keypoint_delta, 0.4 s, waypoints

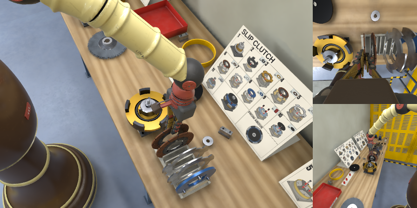R 53 814 421, -9 99 -5, 46 0 -89, 4. Base. Camera 962, 0 84 54, 100 0 0

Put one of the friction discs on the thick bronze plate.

R498338499504501496502501505 B500500500
